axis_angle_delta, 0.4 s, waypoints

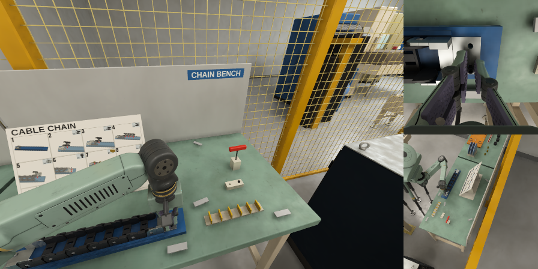R 509 -28 42, 0 -1 -100, -11 -99 1, 9. Base. Head -20 31. Camera 240 -31 502, 80 -29 -52, -34 -94 0

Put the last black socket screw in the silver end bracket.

position: 0.0 0.0 0.6; gripper: 1.5
